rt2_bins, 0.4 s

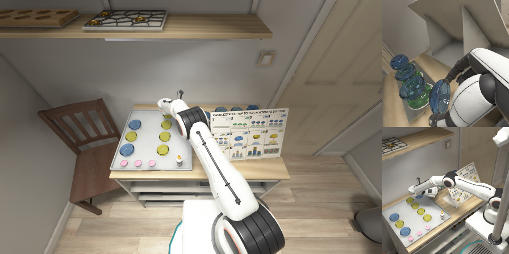R 732 50 69, 52 -63 -58, -77 -63 0, 55, tips 21 13 177, 21 115 178, 10 63 89, -14 61 80, -31 60 73. Base. Head 0 50. Camera 19 158 828, 64 0 -77, 0 -100 0

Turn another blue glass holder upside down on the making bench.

0 127 128 119 122 124 128 181 128 128 128 128 128 128 128 128 128 128 128 128 128 128 128 128 128 128 128 128
